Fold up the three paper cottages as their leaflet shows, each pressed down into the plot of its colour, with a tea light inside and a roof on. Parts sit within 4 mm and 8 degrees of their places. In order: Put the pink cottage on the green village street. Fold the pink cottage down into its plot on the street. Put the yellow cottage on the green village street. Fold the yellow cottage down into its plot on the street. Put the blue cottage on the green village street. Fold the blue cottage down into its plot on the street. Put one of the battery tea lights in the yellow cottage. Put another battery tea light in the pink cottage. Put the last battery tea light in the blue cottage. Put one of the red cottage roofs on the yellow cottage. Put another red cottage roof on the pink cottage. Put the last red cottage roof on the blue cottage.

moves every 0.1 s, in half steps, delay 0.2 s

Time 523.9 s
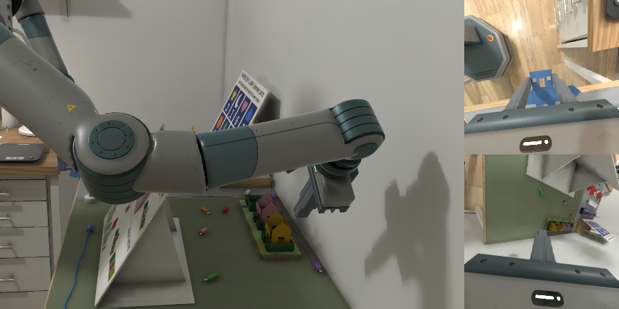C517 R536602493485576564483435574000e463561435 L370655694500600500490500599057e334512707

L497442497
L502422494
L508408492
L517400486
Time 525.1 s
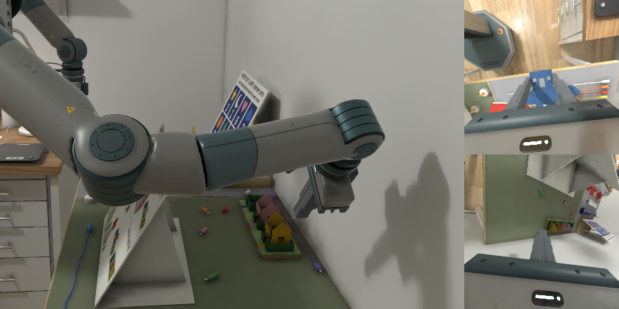C517 R536602493485576564483435574000e463562435 L384626686500600500484500599057e322500702

L592494444501482498500
L590494443501482498500
L590494443501482498500
L589494445498482499500
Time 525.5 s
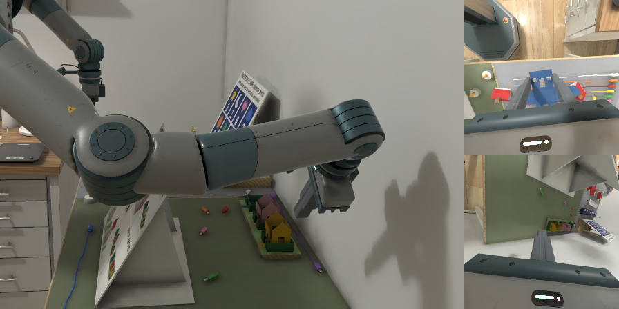C517 R536602493485576564483435574000e463562435 L399625677500600500474500597057e334508707

L591494445498482499500
L590492447500482500500
L589490445500484500500e607546505
L589490445500484500500
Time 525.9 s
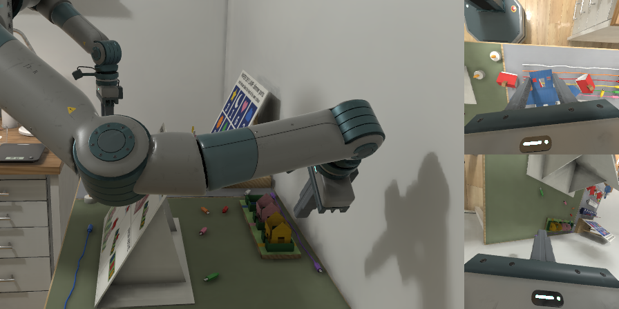C517 R536602493485576564483435574000e463562435 L414624668500600500464500593057e348517710

L589492445501482498500
L591494445501482498500
L590494443501482498500
L589494445500482500500e610534482
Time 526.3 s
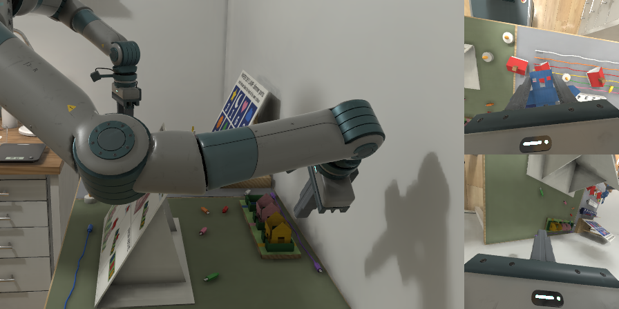C517 R536602493485576564483435574000e463561435 L428623660500600500455500589057e365524710

L587494444498480499500
L588494446501476498500
L586496446501472498500
L585498445501468498500
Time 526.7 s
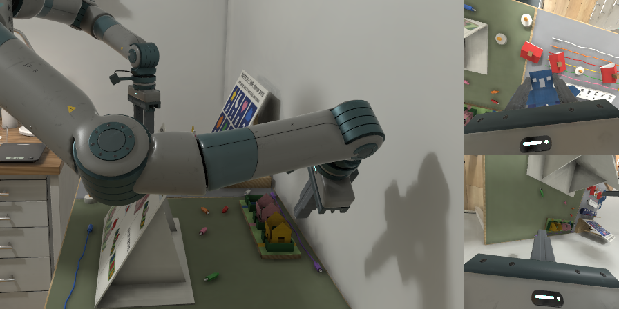C517 R537603493485576564483435574000e463562435 L443623651500600500446500584057e382530708

L583500444498466499500
L582502446498464499500
L582502446500462500500
L581502448501462498500
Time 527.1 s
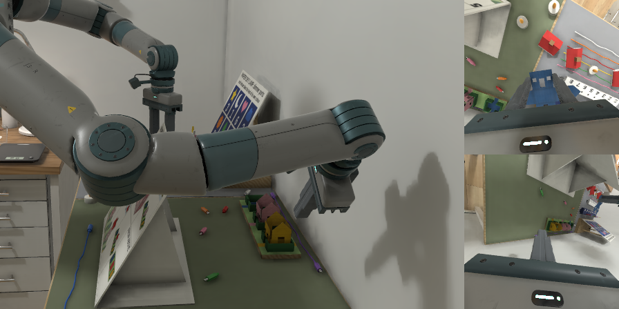C517 R537602493485576564483435574000e463562435 L458623642500600500432500573057e398535703

L579500447501462498500e587518450
L577500446501462498500
L577500446501462498500
L576502445498462499500
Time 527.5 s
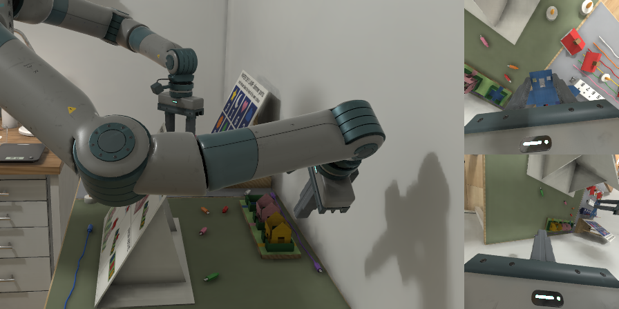C517 R537603493485576564483435574000e463562435 L471623634500600500418500557057e412539695

L576502445498462499500
L569504445499460497500
L563506444501460498500
L553510442501462498500
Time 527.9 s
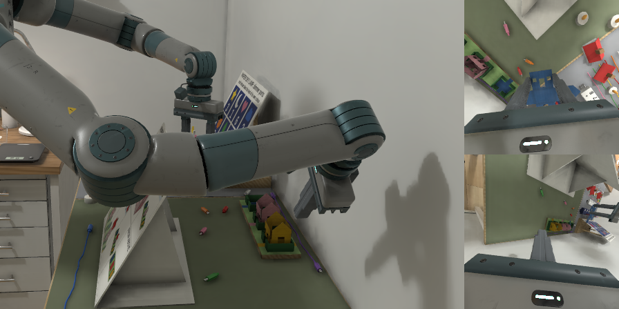C517 R537603492485576564483435574000e463562435 L484624625500600500407500537057e424542687

L546514444501462498500
L542516444499462497500
L541516446498462499500
L543518446498462499500
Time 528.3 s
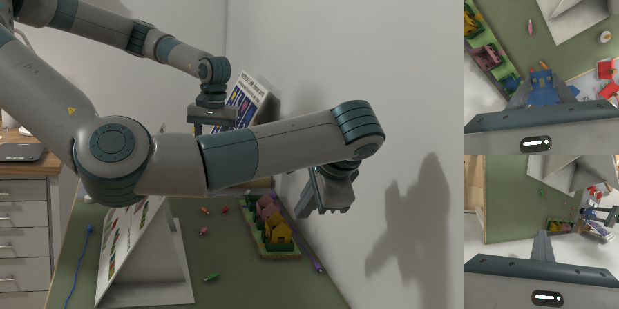C517 R537603492485576564483435574000e463562435 L493626616500600500401500516057e433545678

L542522448500464500500
L539536456501470498500
L533550464501478498500
L525564476
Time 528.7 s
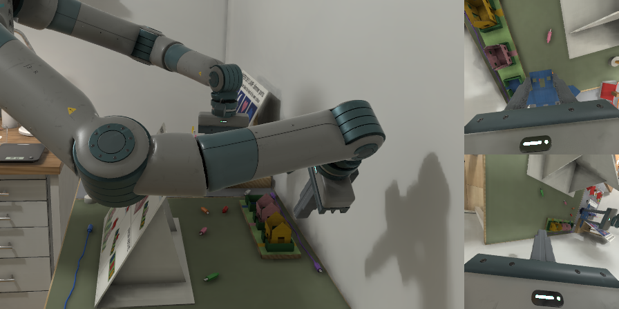C517 R537603492485576564483435574000e463562435 L500630607500600500400500495057e440549669

L519566486
L512556497
L507542499
L502524501
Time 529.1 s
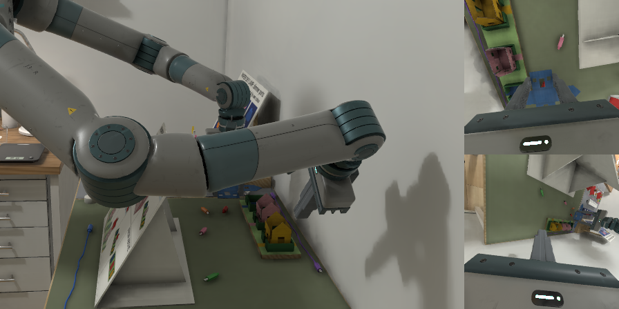C517 R537603492485576564483435574000e463562435 L505638603500600500401500487057e443554661

L502510501
L500502500
hold
L497498501500498500500
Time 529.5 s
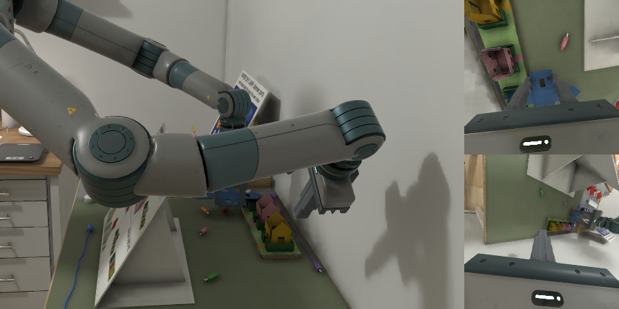C517 R537603492485576564483435574000e463562435 L506644603500600500401500487057e444557659

L497498501
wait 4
L497498503
hold
hold
hold
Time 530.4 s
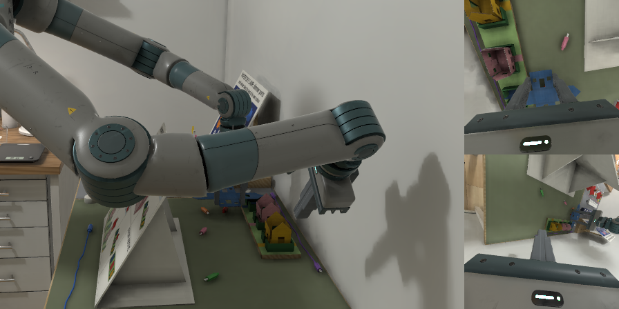C517 R537603492485576564483435574000e463562435 L506644603500600500401500487057e444557659

L497500501
L497502501
L497506501
L497508501
L497510501
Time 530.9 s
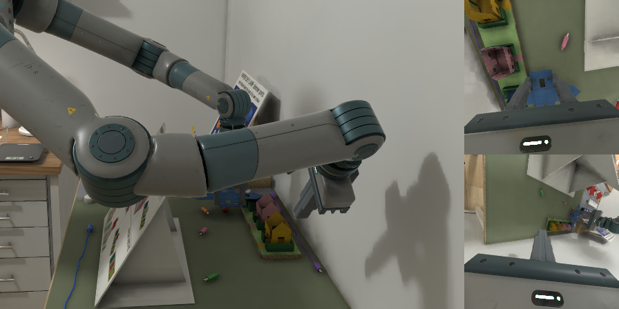C517 R537603492485576564483435574000e463562435 L506644603500600500401500487057e443557659

L497510501
L497512501
L496512500
L496512500
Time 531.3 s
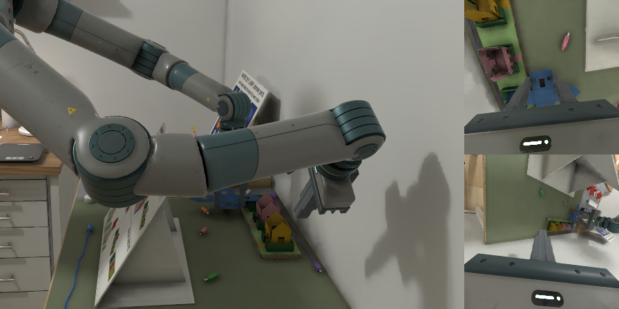C517 R537603492485576564483435574000e463562435 L506646603500600500401500487057e443558658

L496512500
L497512501500502500500
L497510501
L497510501
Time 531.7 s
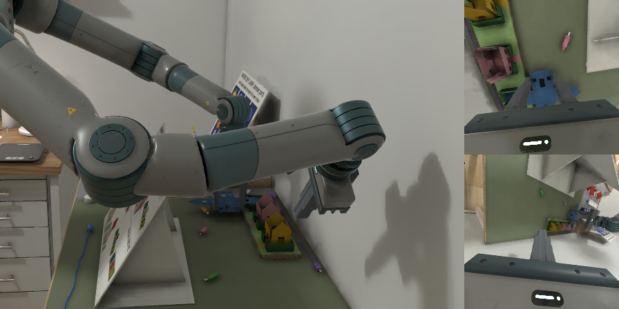C517 R537603492485576564483435574000e463562435 L506648603500600500401500487057e443559658

L499510502
L501510503
L504508502
L506506502
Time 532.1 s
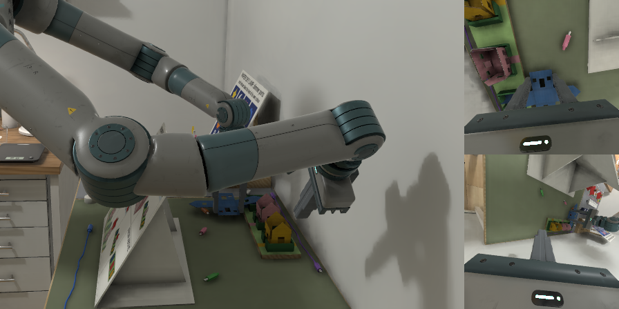C517 R537603492485576564483435574000e463562435 L506650603500600500401500487057e443560657

L507504503
L510502502
L510500502
L512496503
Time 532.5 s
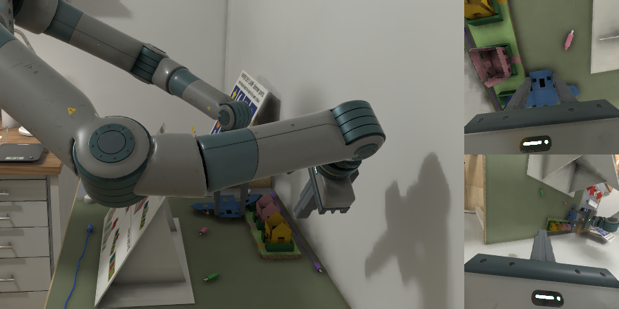C517 R537603492485576564483435574000e463562435 L507652603500600500401500487057e443561656

L512496503
L512498503
L511498500
L511498500
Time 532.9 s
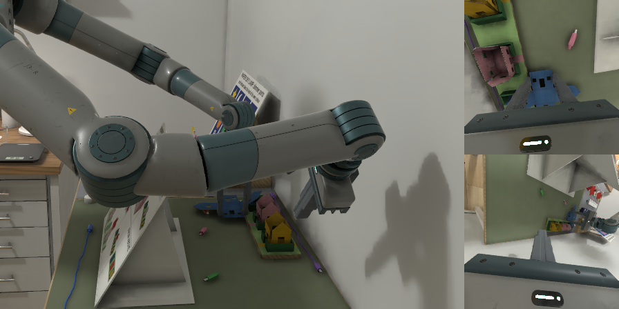C517 R537603492485576564483435574000e463562435 L509652603500600500401500487057e444560655

L510498502
L509498504
L509498504
hold
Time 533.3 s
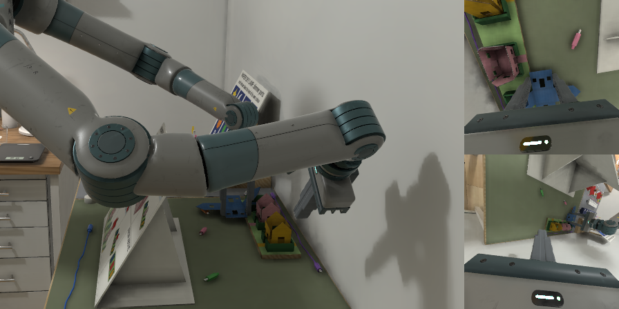C517 R537603492485576564483435574000e463562435 L511652603500600500401500487057e445560654

L504498502
hold
L500498500
hold
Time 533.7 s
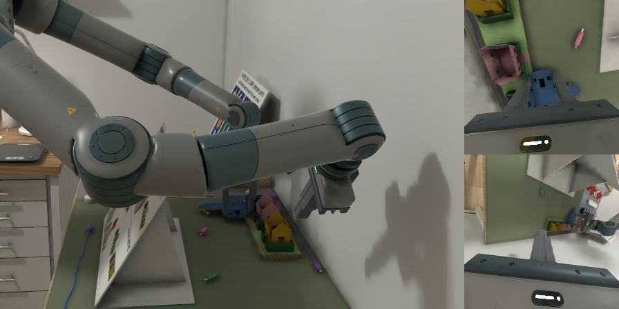C517 R537603492485576564483435574000e463562435 L512652604500600500401500487057e446560653

hold
hold
hold
hold
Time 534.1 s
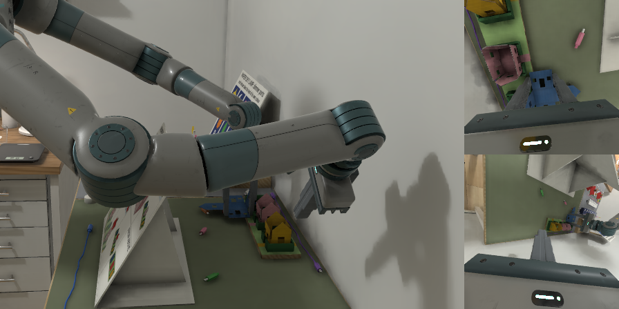C517 R537603492485576564483435574000e463562435 L512652604500600500401500487057e446560653

hold
L499498502
L501498503
hold
L501498503
hold
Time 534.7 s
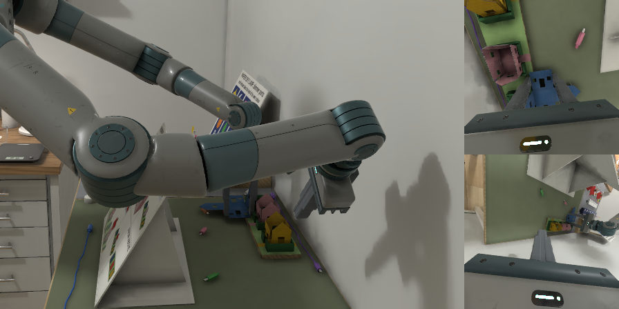C517 R537603492485576564483435574000e463562435 L513652604500600500401500487057e446560652

hold
hold
hold
hold
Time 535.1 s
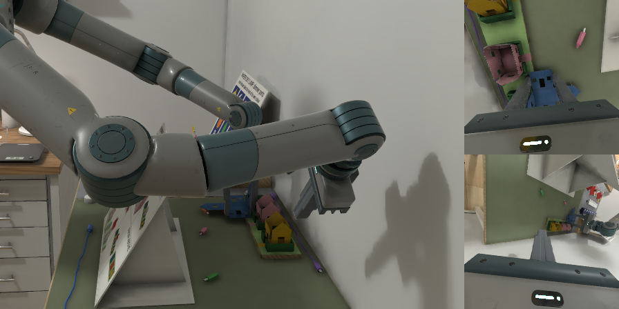C517 R537603492485576564483435574000e463562435 L513652604500600500401500487057e446560652

L494496499
L490494498
L486486496498500499500
L485480496
L486470498
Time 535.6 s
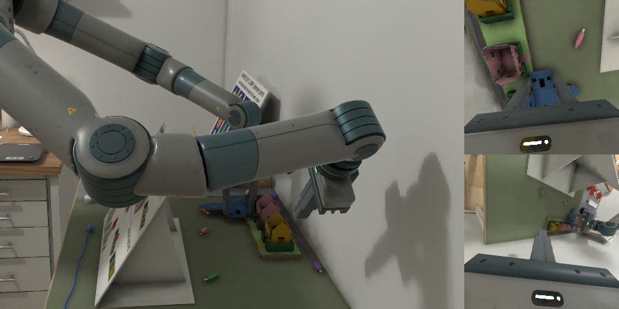C517 R537603492485576564483435574000e463562435 L512651604500600500401500487057e446560653

L487462499
L491464505499506502500
L492470508499512502500
L493480510500522500500
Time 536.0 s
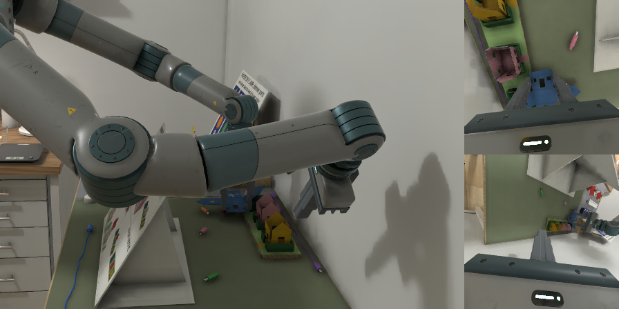C517 R537603492485576564483435574000e463562435 L511647603501600500401500487057e445558655

L494486513500530500500
L493492517500536500500
L495496517500538500500
L495498517500538500500
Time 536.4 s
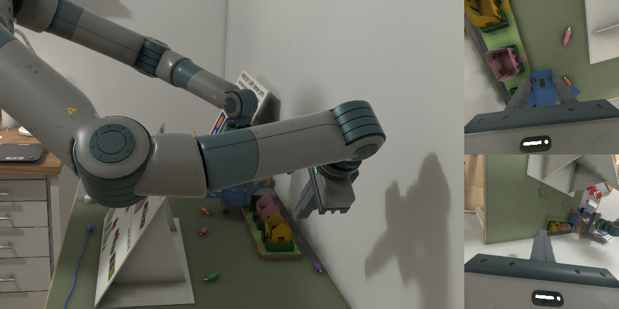C517 R537603492485576564483435574000e463562435 L510644604500600500400500497057e445556657

L495496517500538500500
L495496517500538500500
L495496517500538500500
L495496517500538500500
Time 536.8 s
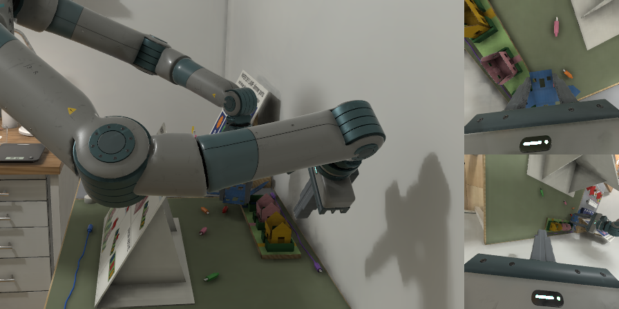C517 R537603492485576564483435574000e463562435 L509644607500600500402500522057e444555659

L495496517500538500500
L495496517500538500500
L496498515500538500500
L498498514500536500500
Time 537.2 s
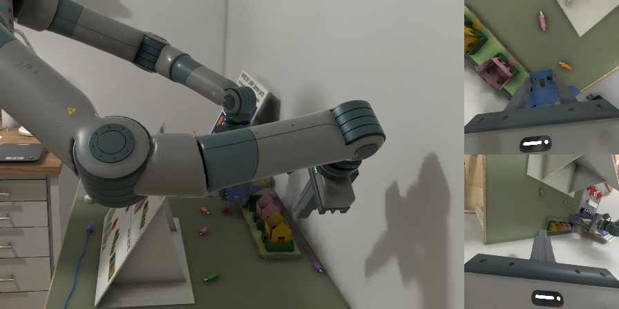C517 R537603492485576564483435574000e463562435 L509643610500600500409500542057e444553661

L500500515500536500500
L502500516500538500500
L504500517500538500500
L504500517500538500500
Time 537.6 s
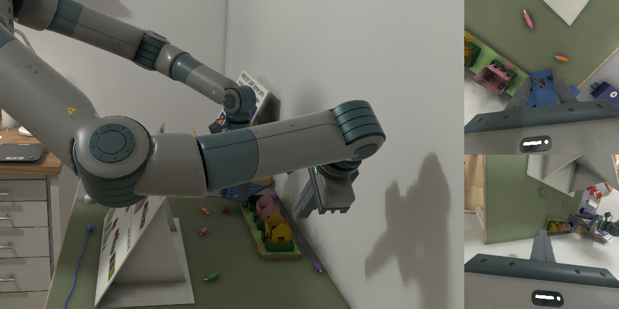C517 R537603492485576564483435574000e463562435 L509643612500600500420500560057e443552663

L505500519500538500500
L505500519500538500500
L505500519501538498500
L506498518499538497500
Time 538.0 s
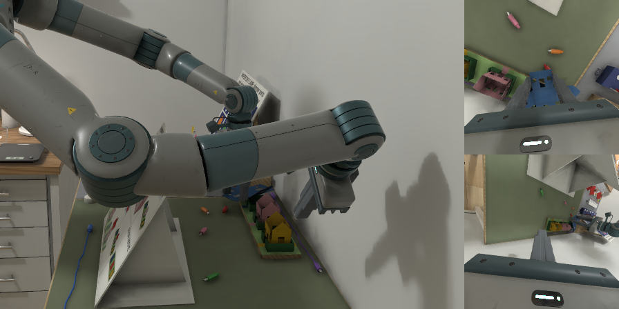C517 R537603492485576564483435574000e463562435 L510644615499600500435500576057e443551663

L506498518498538499500
L506498518500538500500
L504500517500538500500
L506500518500538500500
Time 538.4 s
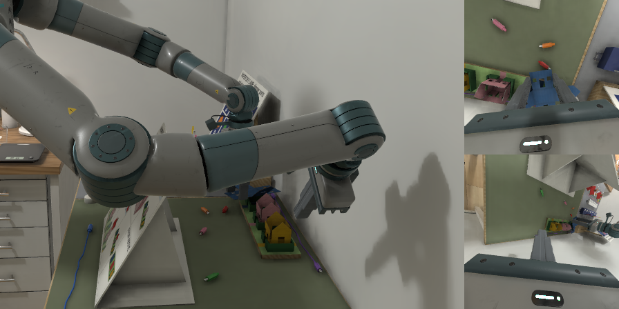C517 R537603492485576564483435574000e463562435 L511644618500600499453501588057e443550664

L504500517500536500500
L504500515501534498500
L503500512501530498500
L502498510500524500500
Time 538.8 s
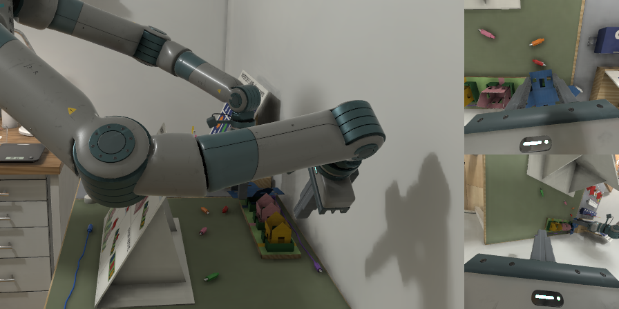C517 R537603492485576564483435574000e463562435 L512644621500600499473500596057e443549664

L503498508500516500500
L500498504500510500500
hold
hold
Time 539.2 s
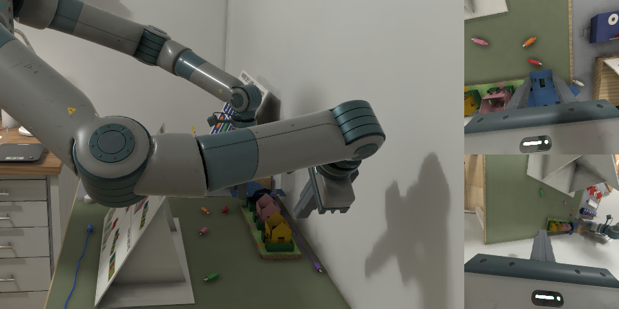C517 R537603492485576564483435574000e463562435 L513644622500600500485500599057e444549665

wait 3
L498500499
L499502497
L500504496
L501504494
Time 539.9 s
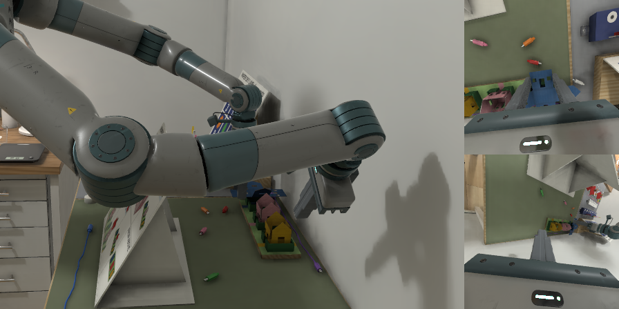C517 R537603492485576564483435574000e463562435 L513644622500600500487500599057e444548665

L499504491
L500506489
L500508489
L499508491
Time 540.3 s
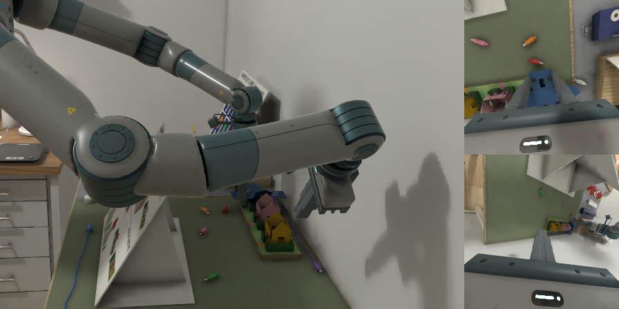C517 R537603492485576564483435574000e463562435 L513645621500600500487500599057e444549663

L501508494
L500506496
L499504497
L498502499
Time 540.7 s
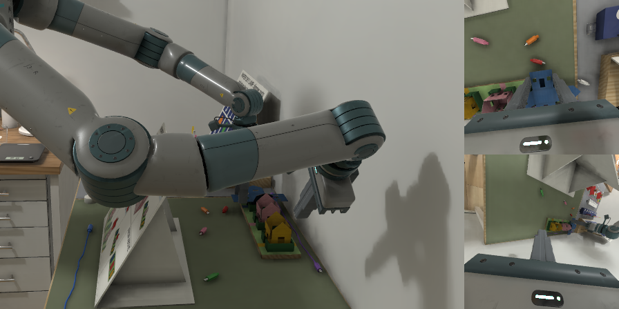C517 R537603492485576564483435574000e463562435 L514647620500600500487500599057e445550662

hold
hold
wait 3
L498498499500500500510
hold
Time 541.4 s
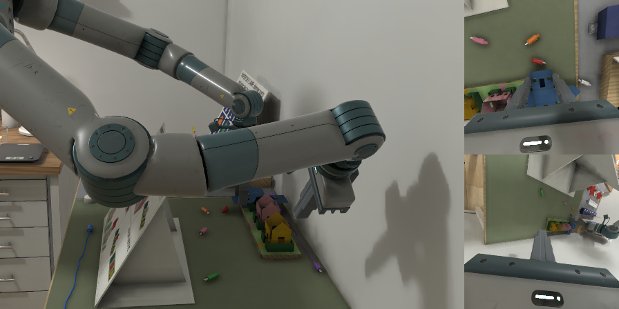C517 R537603492485576564483435574000e463562435 L514648619500600500487500599057e445551661

hold
L497498501
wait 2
L497496501
L496494500
L498488499501500498500
